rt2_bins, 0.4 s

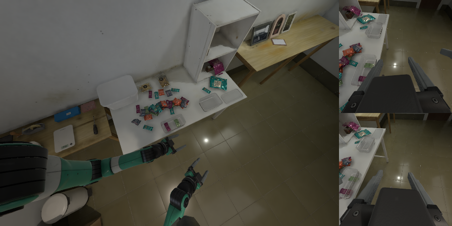R 369 -93 334, 78 -1 -63, -11 -99 -11, 68. L 362 94 335, 76 -15 -63, -10 -99 12, 68. Base. Head 51 67. Camera 236 46 1052, 24 31 -92, 78 -62 0

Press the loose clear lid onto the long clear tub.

0 128 128 128 128 128 128 38 128 128 128 128 128 128 38 181 65 151 128 128
